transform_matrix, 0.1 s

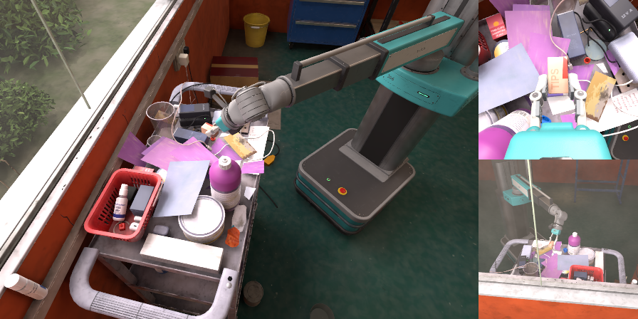R 849 -204 927, 24 -60 -76, -93 -37 0, 25. Camera 1161 299 1505, -41 -48 -77, -78 62 2
matrix: 0.283 -0.927 0.245 0.849 -0.706 -0.374 -0.601 -0.204 0.649 -0.003 -0.760 0.927; gripper: 0.025

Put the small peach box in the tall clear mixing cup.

matrix: 0.187 -0.968 0.166 0.865 -0.731 -0.250 -0.635 -0.253 0.656 -0.003 -0.755 0.928; gripper: 0.000
